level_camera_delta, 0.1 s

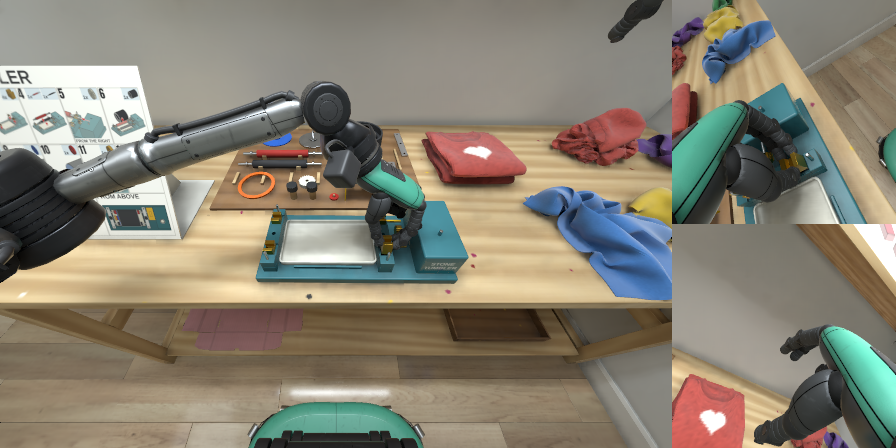R 327 22 370, 9 86 50, 15 -50 85, 86, tips 15 -4 125, 24 97 126, 6 97 126, -10 40 66, -21 39 59. L 88 299 221, -1 99 -15, -100 -1 -1, 10, tips 16 -33 124, 23 -57 125, 7 -58 125, -10 -43 56, -22 -42 51. Base. Head 0 34. Camera 374, 0 76 65, 100 0 0

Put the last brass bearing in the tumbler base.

R500500500500500500501t500500500m500500500r500500500l501500499 L500502501503500502490t501489497i500505498m499505498r500500500l500500500
